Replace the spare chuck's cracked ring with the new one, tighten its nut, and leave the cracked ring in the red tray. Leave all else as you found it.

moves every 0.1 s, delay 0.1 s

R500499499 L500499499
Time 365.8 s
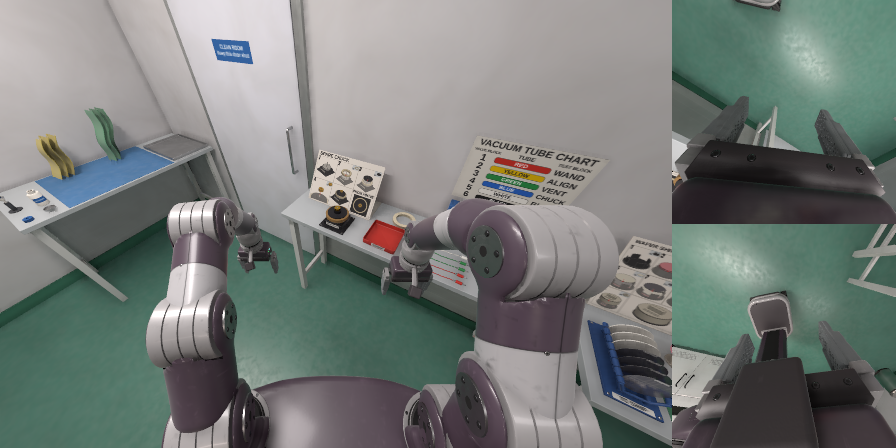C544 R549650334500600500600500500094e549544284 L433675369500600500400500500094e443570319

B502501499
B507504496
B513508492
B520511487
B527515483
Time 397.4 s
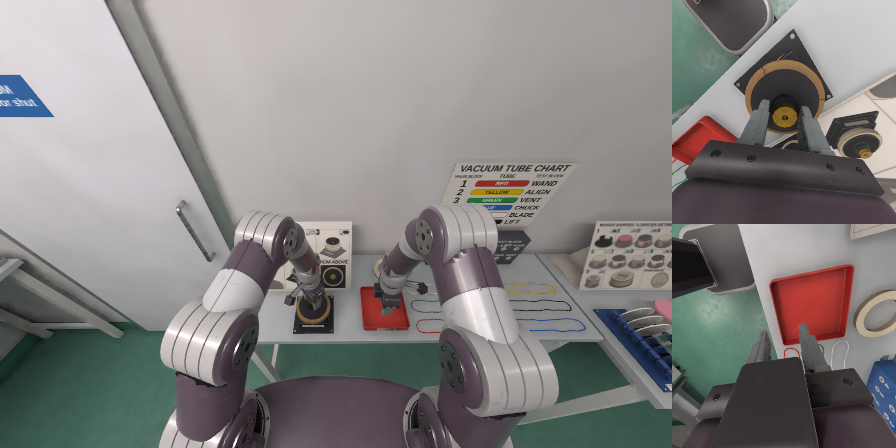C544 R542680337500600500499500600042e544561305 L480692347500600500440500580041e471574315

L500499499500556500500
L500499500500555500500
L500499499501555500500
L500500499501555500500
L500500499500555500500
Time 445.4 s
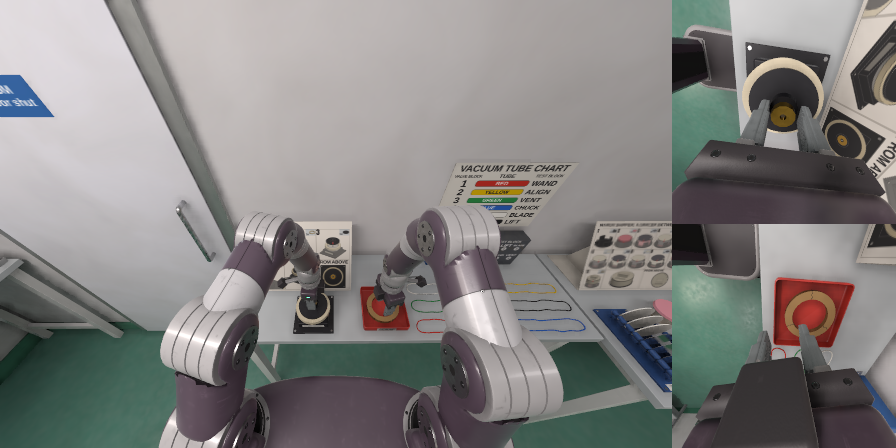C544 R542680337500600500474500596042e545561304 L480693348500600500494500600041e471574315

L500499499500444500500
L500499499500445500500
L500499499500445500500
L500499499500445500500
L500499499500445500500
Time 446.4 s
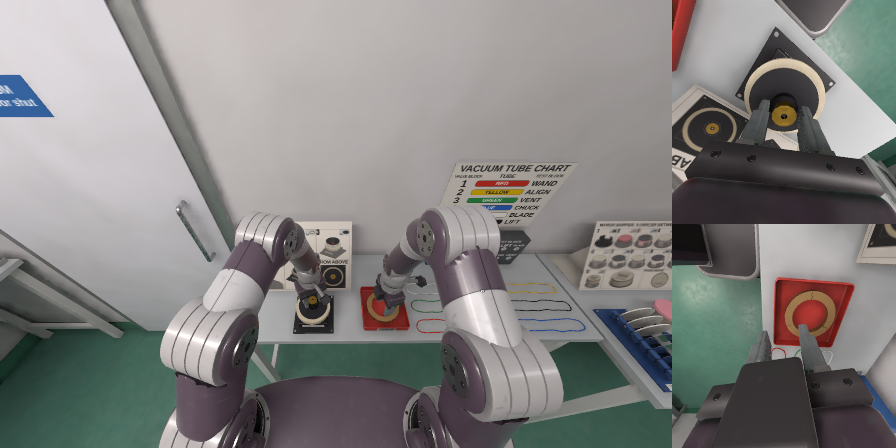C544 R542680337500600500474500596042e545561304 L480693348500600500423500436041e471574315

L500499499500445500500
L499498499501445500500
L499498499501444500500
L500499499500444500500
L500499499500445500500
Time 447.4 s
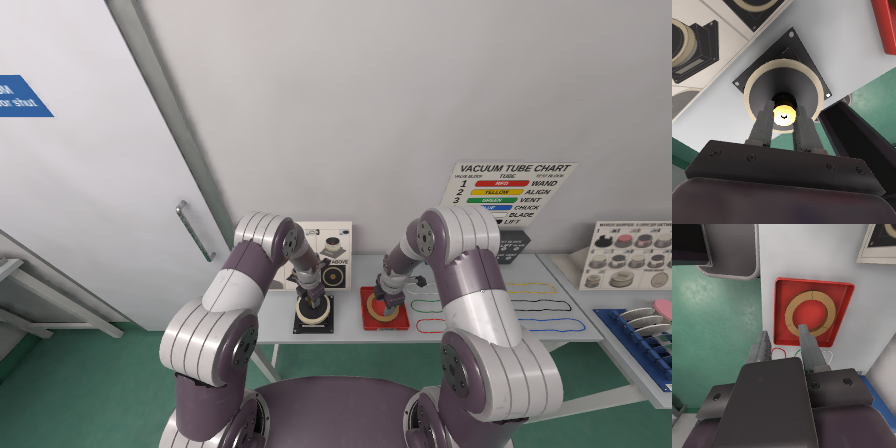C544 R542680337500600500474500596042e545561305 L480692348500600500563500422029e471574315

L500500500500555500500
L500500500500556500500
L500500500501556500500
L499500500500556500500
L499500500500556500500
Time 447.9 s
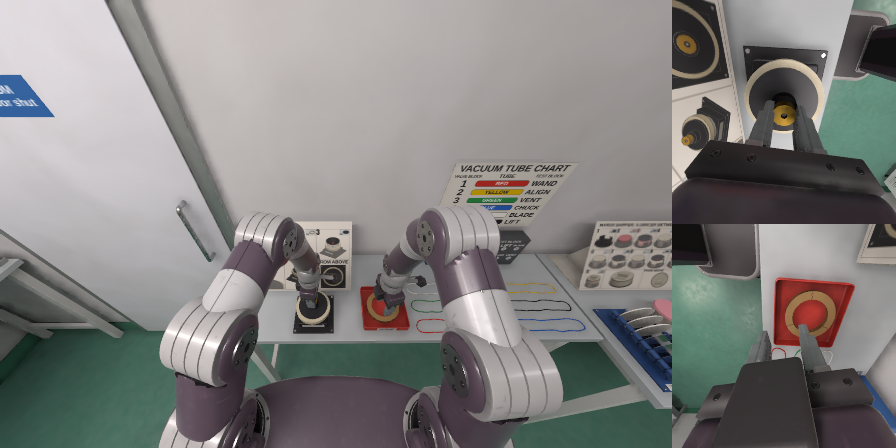C544 R542680337500600500474500596042e545561305 L480692348500600500467500406029e471574315

L499500499500555500500
L499500499500555500500
L499500499500555500500
L500500499500556500500
L499500499500556500500
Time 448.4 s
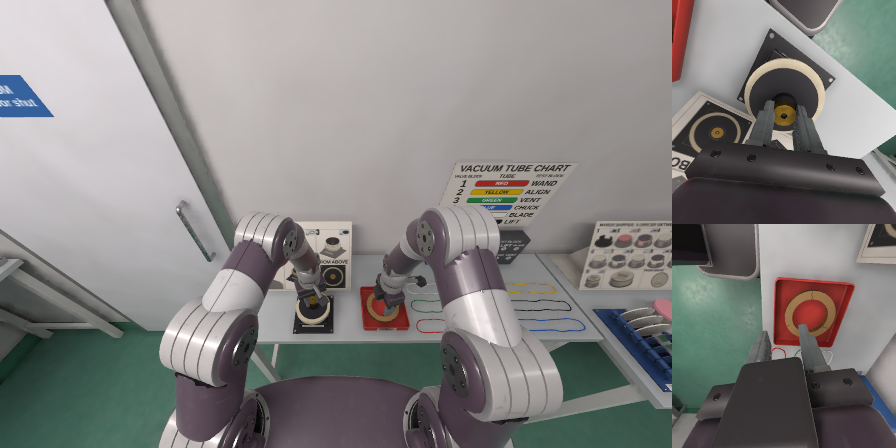C544 R542680337500600500474500596042e545561305 L480692348500600500402500481029e471574315

L499500499500555500500
L499500499500555500500
L499500499500556500500
L499500499500556500500
L499500499500555500500
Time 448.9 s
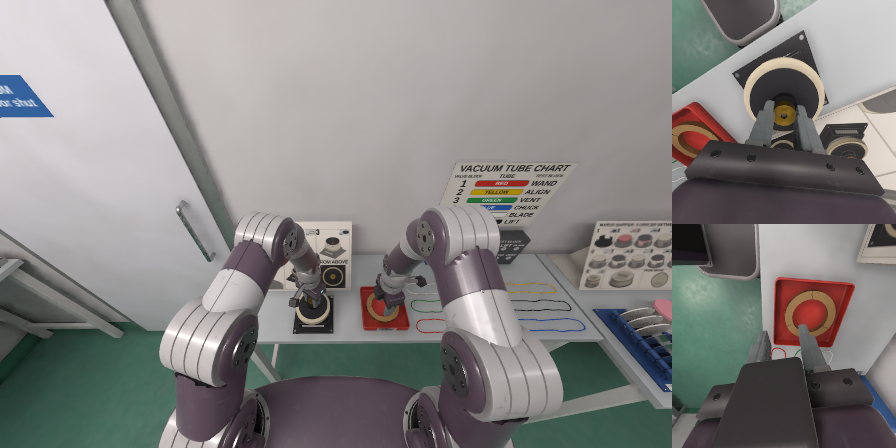C544 R542680337500600500474500596042e545561305 L480692348500600500435500576029e471574315

L499500499500555500500
L499500499500556500500
L499500499500556500500
L499500499500555500500
L499500499500555500500
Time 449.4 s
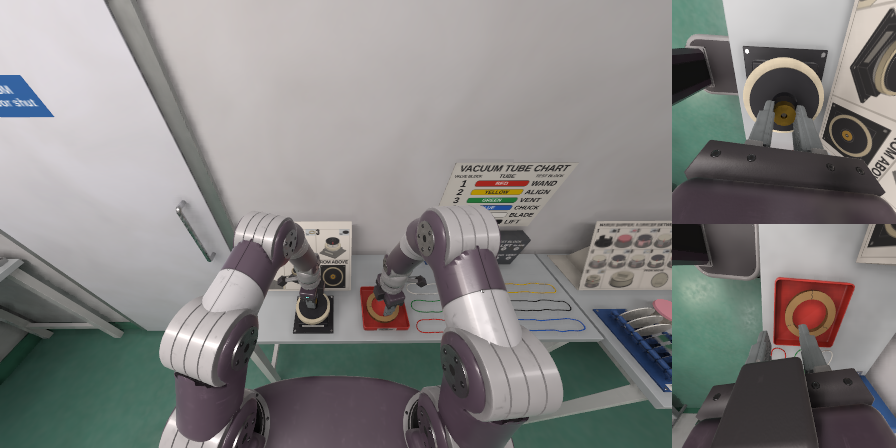C544 R542680337500600500474500596042e545561305 L480692348500600500523500597029e471574315

L499500499500555500500
L499500500500555500500
L499500500500556500500
L500500500500552500500
L500500500500532500500
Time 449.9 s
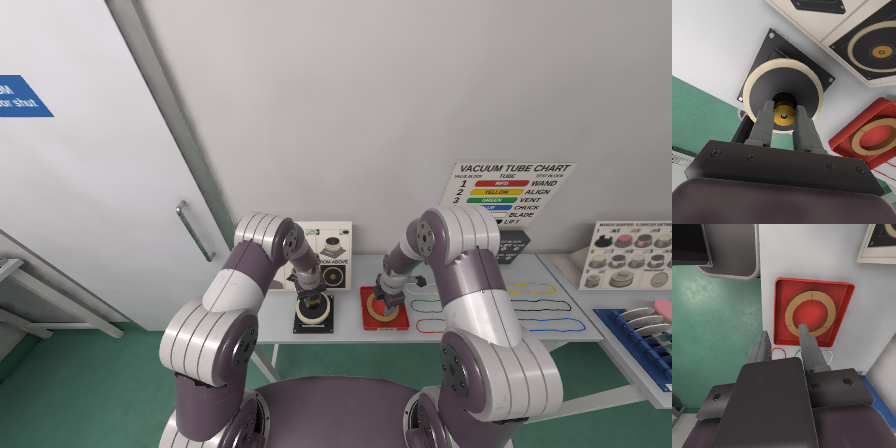C544 R542680337500600500474500596042e545561305 L480692348500600500596500529029e471574315

L500500500500511500500
hold
hold
L499500500500498500515
L499500499500493500512
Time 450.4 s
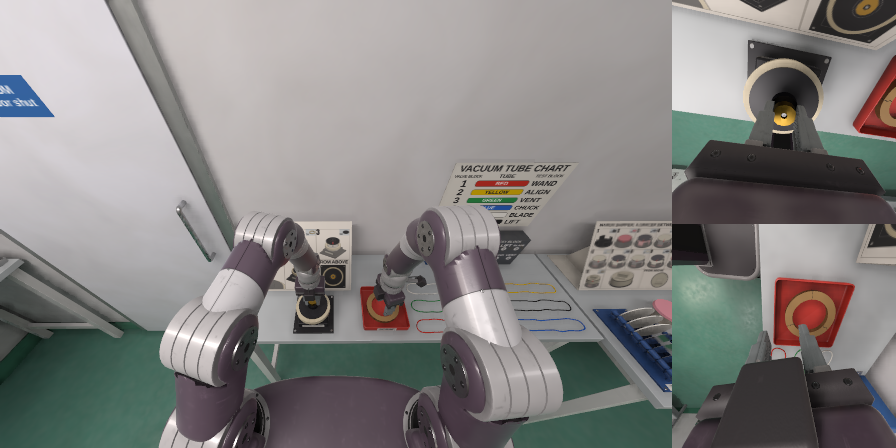C544 R542680337500600500474500596042e545561305 L480692348500600500600500501029e471574315

L500500499500474500500
L500499499500455500500
L500498499500446500500
L500498499500445501500
L500499499500445501500
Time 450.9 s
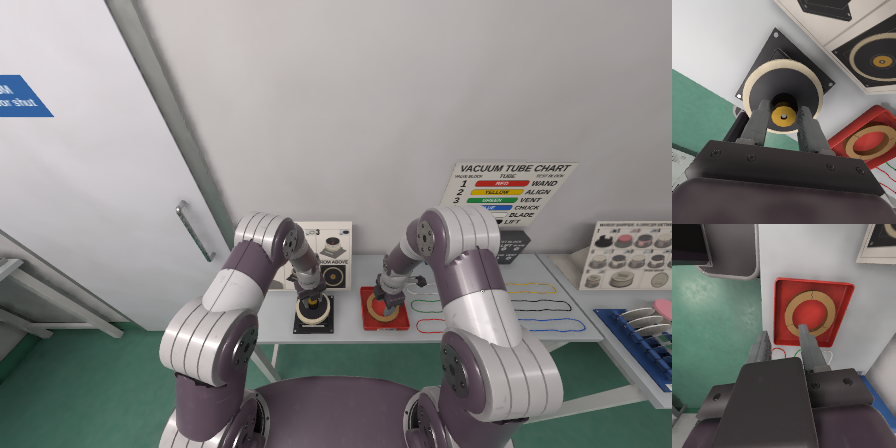C544 R542680337500600500474500596042e545561304 L480693348500600500583500555041e471574315

L500500499500444500500
L499499499500444500500
L499499499500445500500
L500499499500445500500
L500499499500445500500
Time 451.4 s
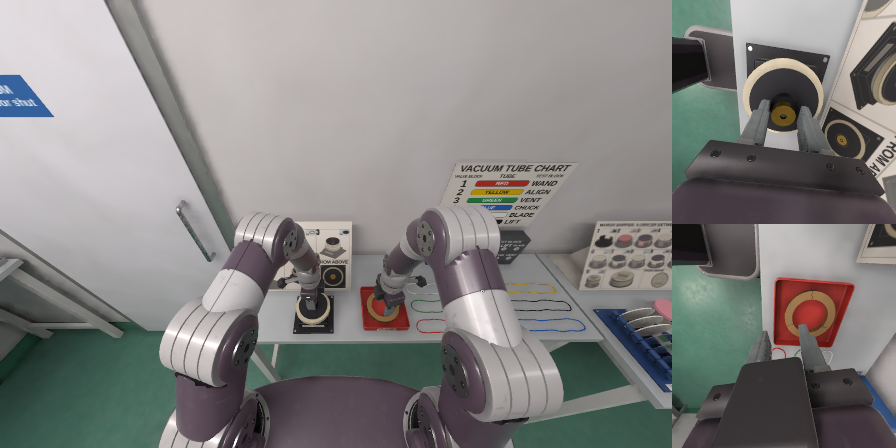C544 R542680337500600500474500596042e545561304 L480692348500600500483500599041e471574315

L500499499500445500500
L500499499500445500500
L500500499500444500500
L500500499500444500500
L500499499500445500500
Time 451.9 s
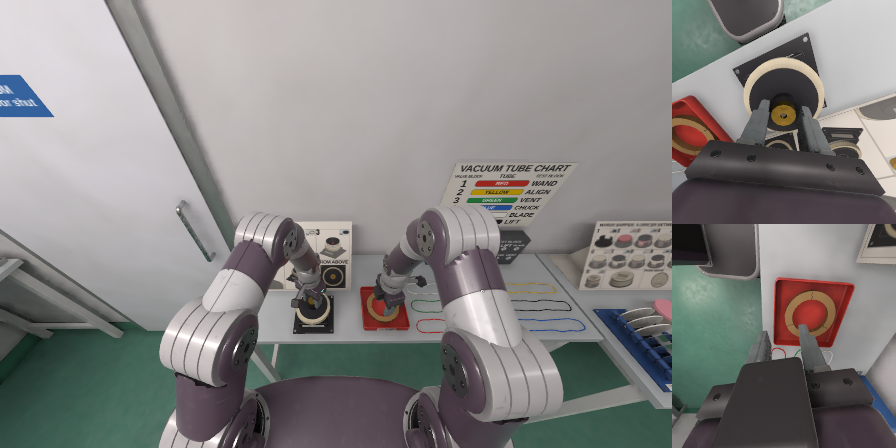C544 R542680337500600500474500596042e545561304 L480692348500600500410500544041e471574315

L500499499500445500500
L500499499500445500500
L500499499500445500500
L500499499501444500500
L500499499501444500500
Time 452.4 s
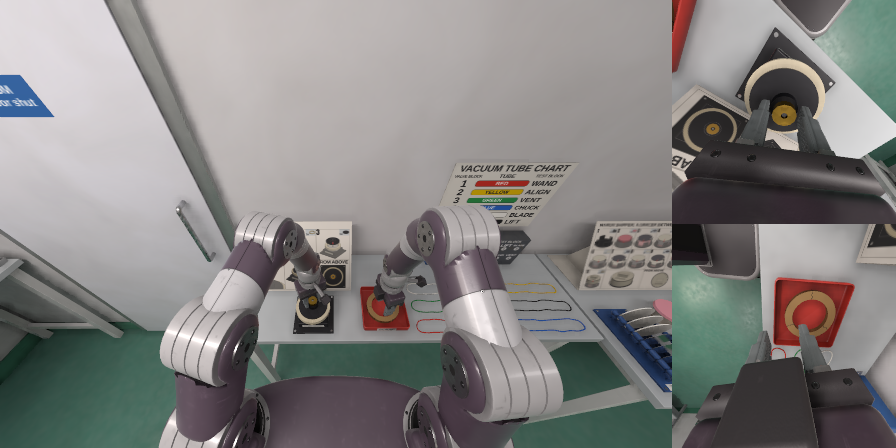C544 R542680337500600500474500596042e545561304 L480692348500600499417500445041e471574315

L500499499500445500500
L500499499500445500500
L500500499500445500500
L499500499500445500500
L499499499501444500500
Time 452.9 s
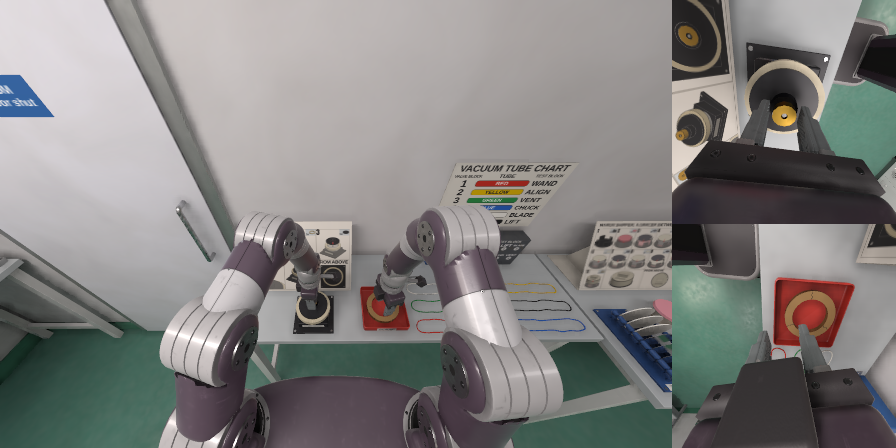C544 R542680337500600500474500596042e545561304 L480693348500600499516499401041e471574315

L500499499501448500460
L500499499500470500500
L500499499500496500500
L500499499500524500500
L500500499500545500500
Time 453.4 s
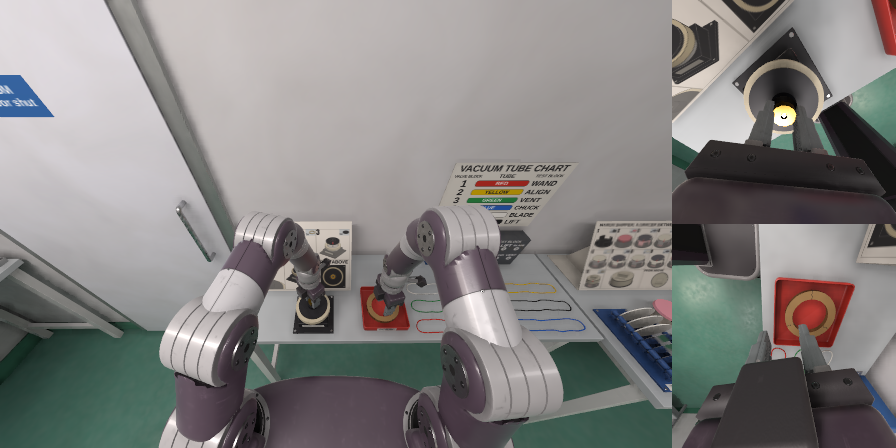C544 R542680337500600500474500596042e545561305 L480692348500600500563500422029e471574315

L500500499500554500500
L499499499500556500500
L499499499500556500500
L499499499500555500500
L499499499500555500500
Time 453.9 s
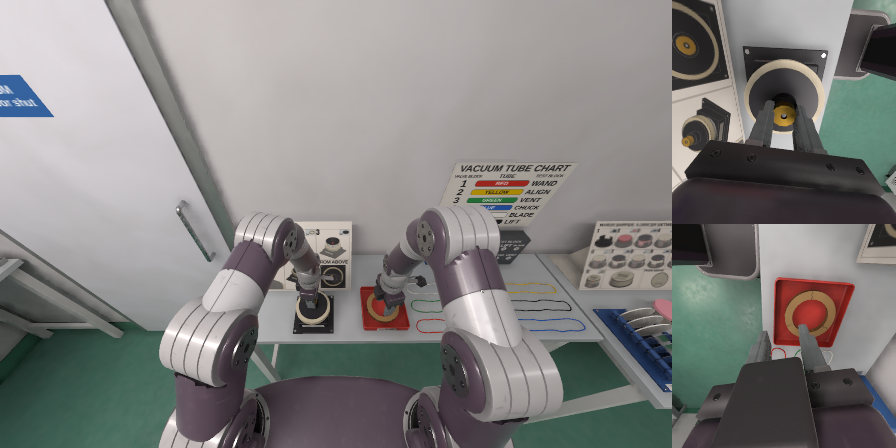C544 R542680337500600500474500596042e545561304 L480693348500600500477500403029e471574315

L499499499500555500500
L499500499500556500500
L499500499500556500500
L499500499500555500500
L499500499500555500500
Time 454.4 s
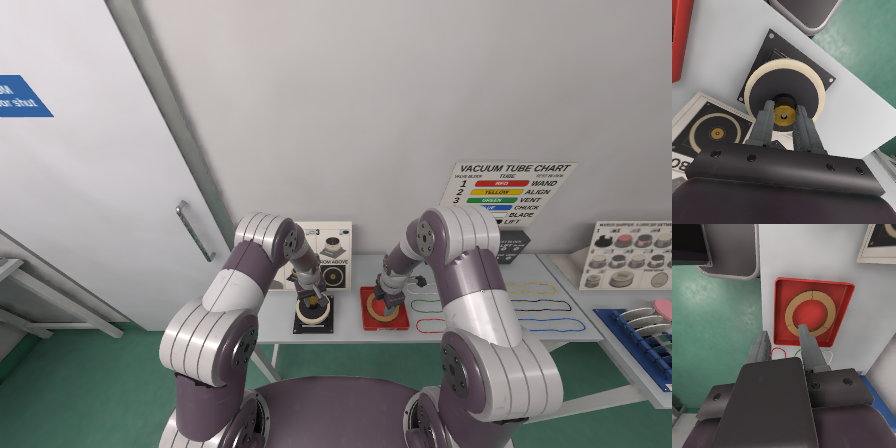C544 R542680337500600500474500596042e545561305 L480693348500600500404500471029e471574315

L499500500500556500500
L499500500500556500500
L499499500500555500500
L499499499500555500500
L499499499500555500500
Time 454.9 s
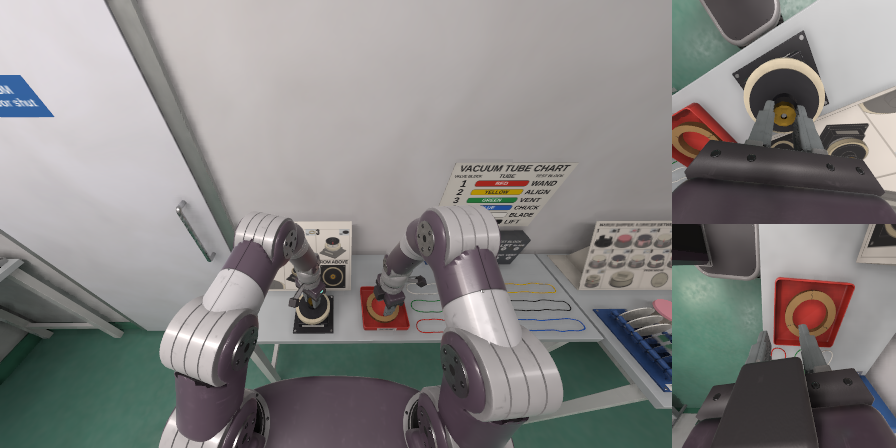C544 R542680337500600500474500596042e545561305 L480693348500600500427500568029e471574315

L499499499500555500500
L499499499500556500500
L499499499500556500500
L499499499500555500500
L499499499500555500500
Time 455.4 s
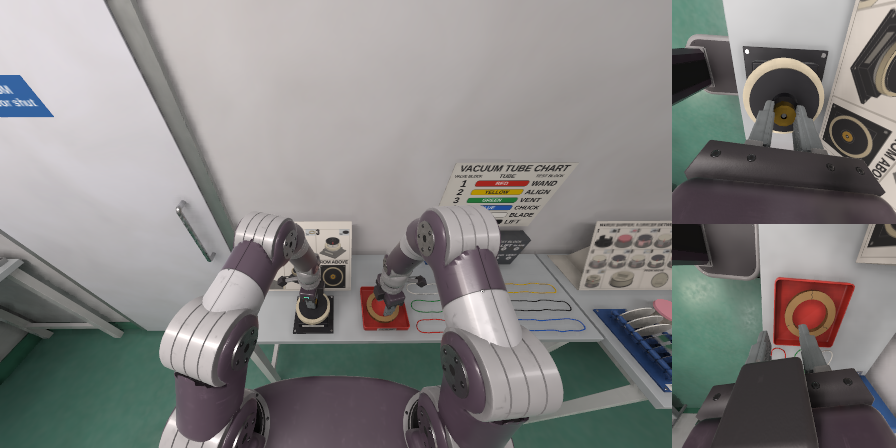C544 R542680337500600500474500596042e545561304 L480693348500600500533500595029e471574315

L499499499500556500500
L499499499500556500500
L500499499500555500500
L500499499500551500500
L500499499500532500500
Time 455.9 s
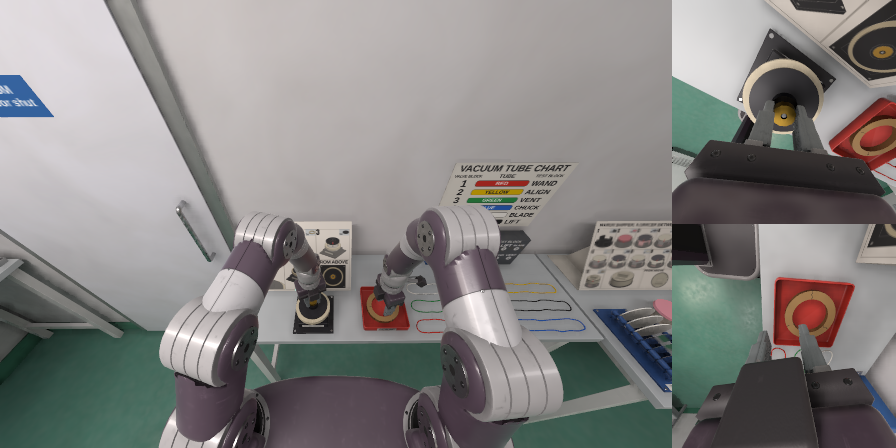C544 R542680337500600500474500596042e545561304 L480693348500600500596500529029e471574315

L500499499500512500500
hold
hold
L500499499500498500515
L500499499500493500512
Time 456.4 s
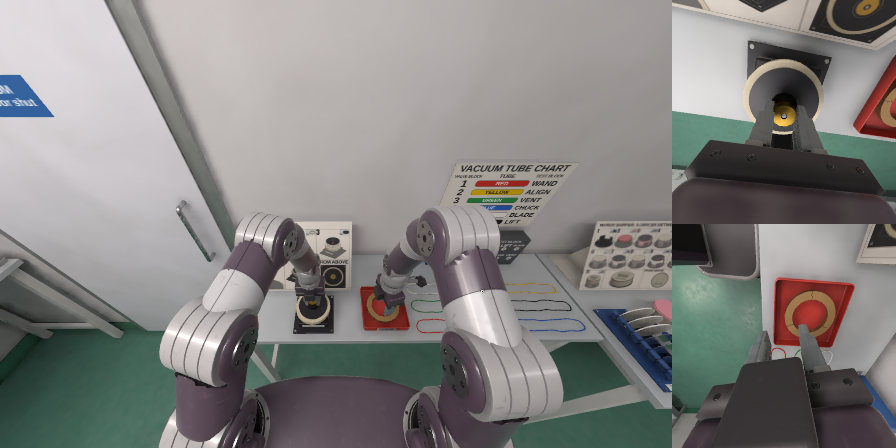C544 R542680337500600500474500596042e545561304 L480693348500600500600500500029e471574315

L500499499500474500500
L500499499500455500500
L499499499500446500500
L499500499500445500500
L500500499500445500500
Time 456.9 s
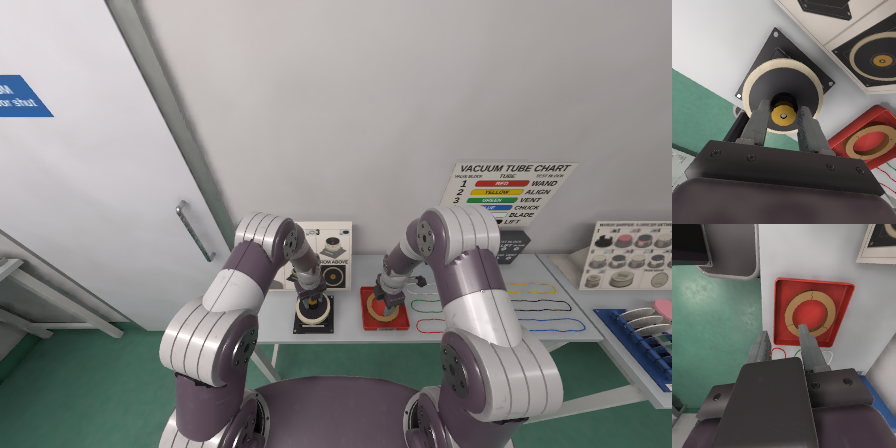C544 R542680337500600500474500596042e545561304 L480693348500600500583500555041e471574315

L500499499500445500500
L500499499500444500500
L500499499500444500500
L499499499500445500500
L499499499500445500500
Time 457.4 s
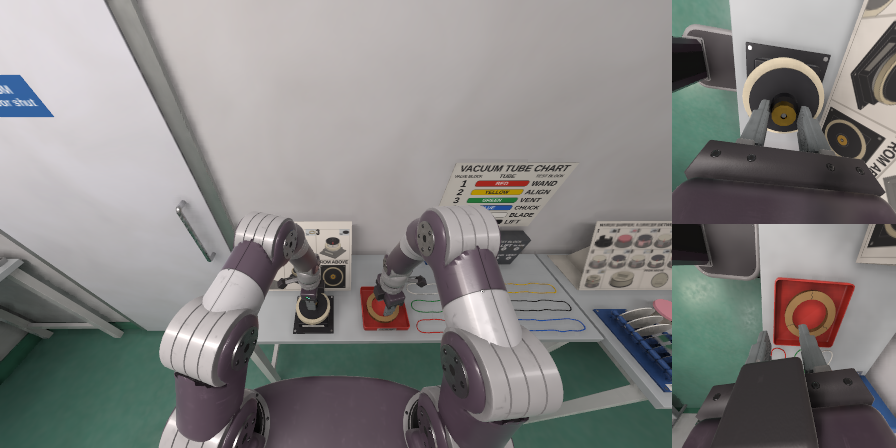C544 R542680337500600500474500596042e545561304 L480693348500600500493500600041e471574315

L500499499499445500500
L500499499499445500500
L499499499500444500500
L500499499501444500500
L500499499500445500500
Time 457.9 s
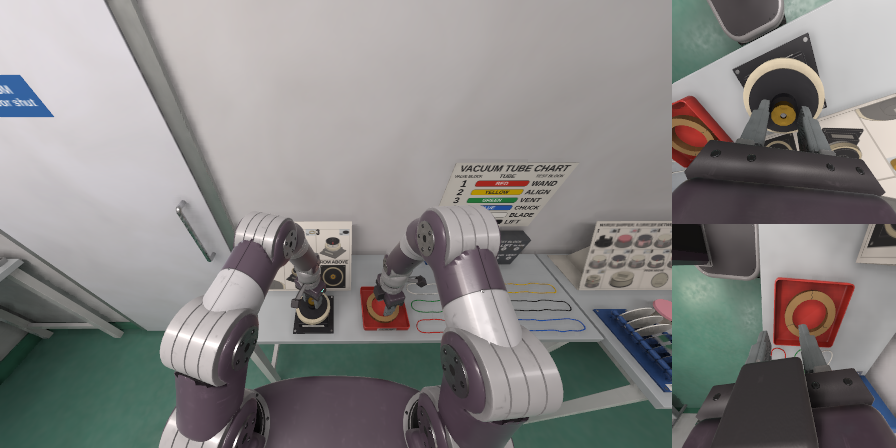C544 R542680337500600500474500596042e545561304 L480693348500600500410500544041e471574315

L500499499500445500500
L500499500500445500500
L500499499500445500500
L500499499500444500500
L500499499501444500500
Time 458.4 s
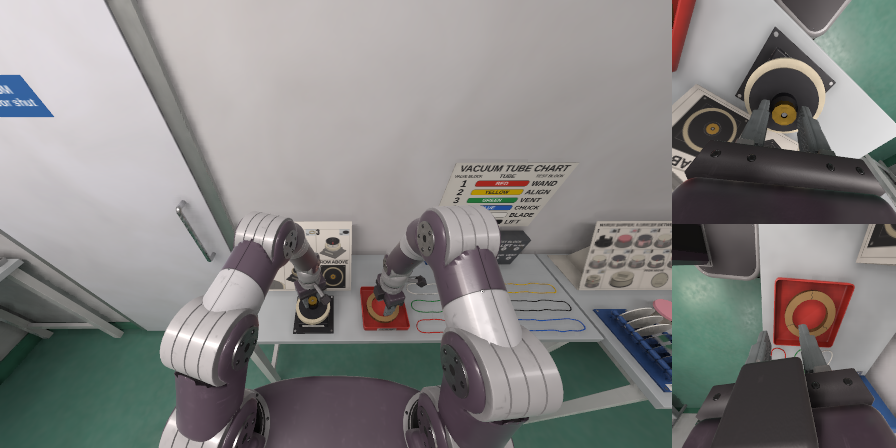C544 R542680337500600500474500596042e545561304 L480693348500600499423500436041e471574315

L500499499501445500500
L500500499500445500500
L500500499500445500500
L500499499500445500500
L500499499501445500500
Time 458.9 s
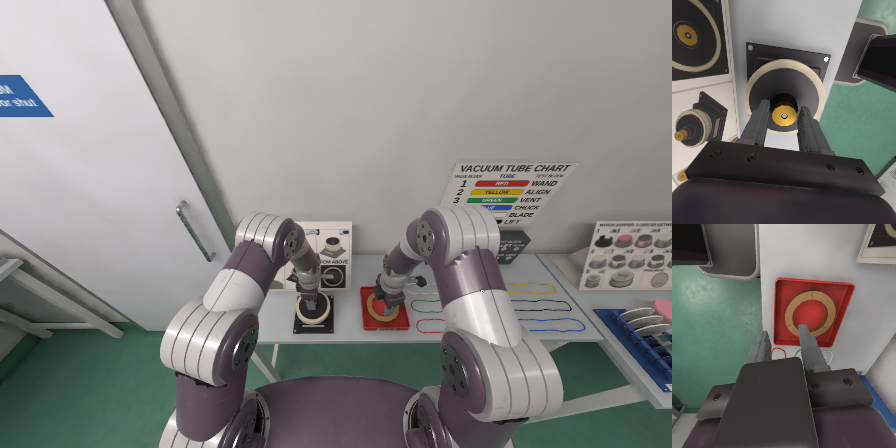C544 R542680337500600500474500596042e545561304 L480693348500600500506500400041e471574315

L500499499501448500460
L500499498500469500500
L499499499500496500500
L499499499500524500500
L499499499500545500500
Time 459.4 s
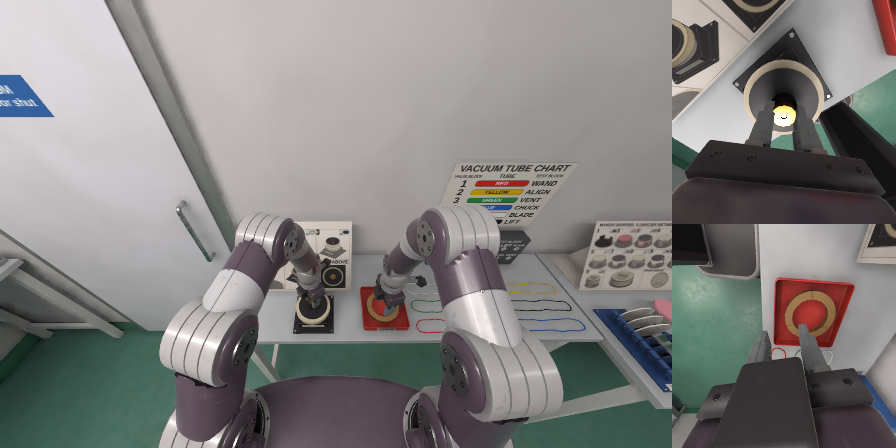C544 R542680337500600500474500596042e545561304 L480693348500600500566500425029e471574315

L499499499500554500500
L499499499500556500500
L499499499500556500500
L499499499500556500500
L500500500500556500500
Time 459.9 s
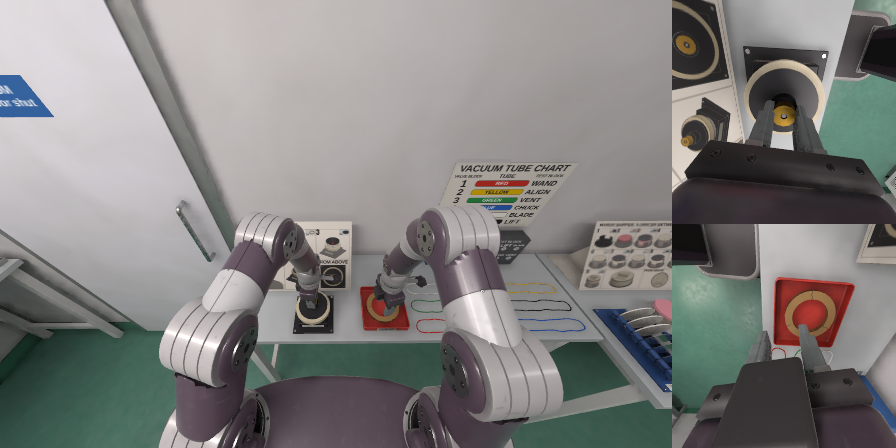C544 R542680337500600500474500596042e545561304 L480693348500600500478500402029e471574315

L500500500500556500500
L500500500500556500500
L499500500500556500500
L499500500500555500500
L499500500500555500500
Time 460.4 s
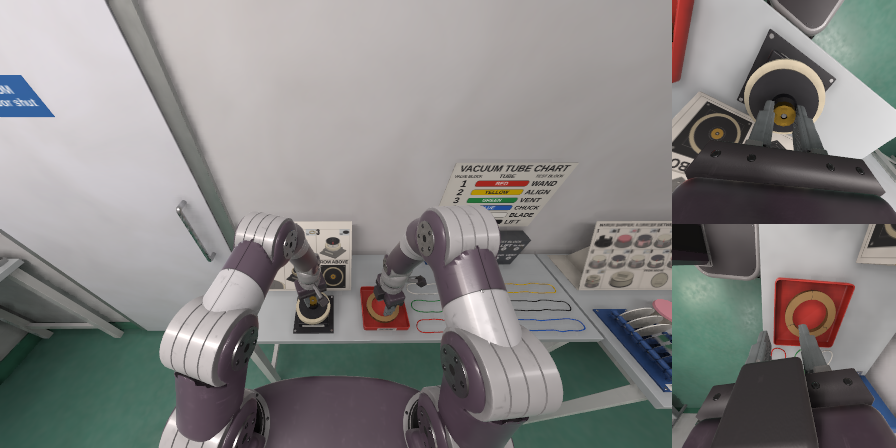C544 R542680337500600500474500596042e545561305 L480693348500600500404500471029e471574315

L500500500500556500500
L500500500500556500500
L500500500500555500500
L500500500500555500500
L500500500500556500500
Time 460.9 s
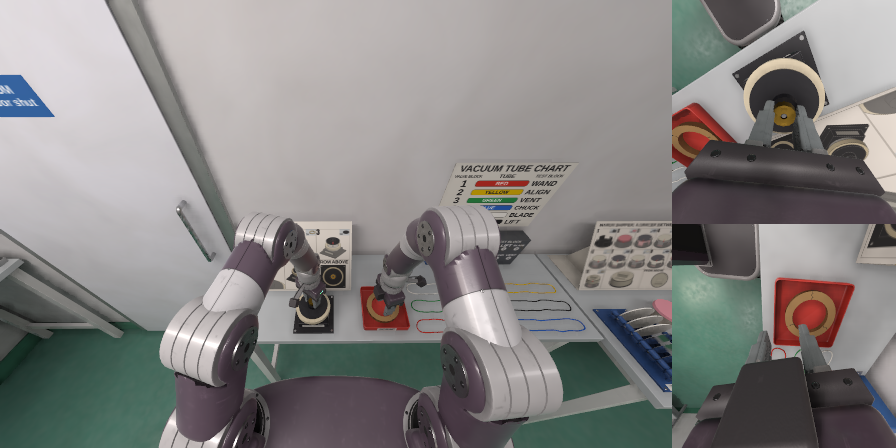C544 R542680337500600500474500596042e545561305 L480693348500600500427500568029e471575315

L500500500500556500500
L500500500500555500500
L500500500500555500500
L500500500500556500500
L500500500500556500500
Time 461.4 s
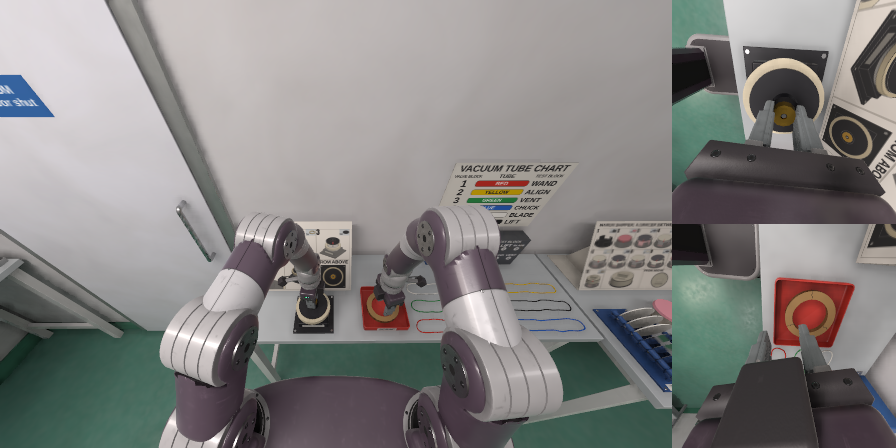C544 R542680337500600500474500596042e545561305 L480693348500600500522500597029e471575315

L500500500500555500500
L500500500500555500500
L500500500500556500500
L500500499500552500500
L500500499500532500500
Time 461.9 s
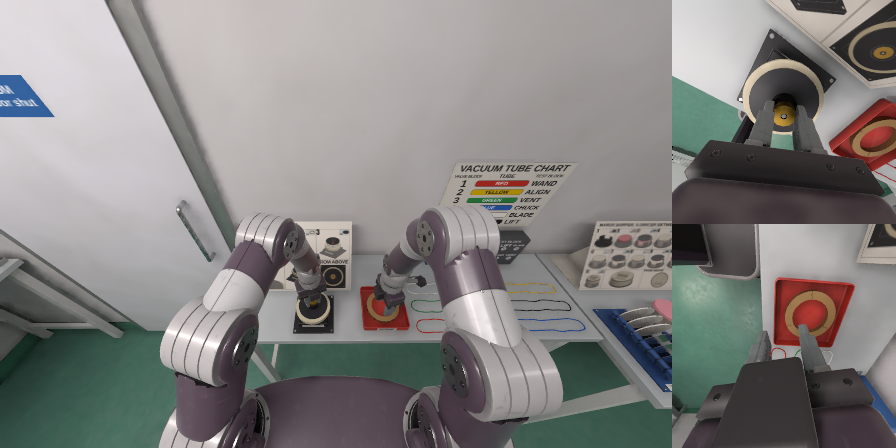C544 R542680337500600500474500596042e545561305 L480693348500600500596500529029e471575315

L500500499500512500500
hold
hold
L500500499500498500515
L500500499500492500512
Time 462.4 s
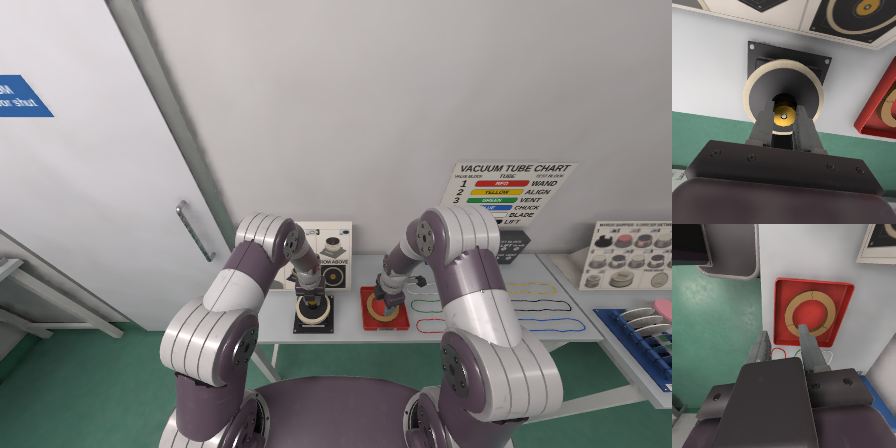C544 R542680337500600500474500596042e545561305 L480693348500600500600500500029e471575315

L500500499500474500500
L499499499500455500500
L499499499500446500500
L500499499500445500500
L500499499500445500500
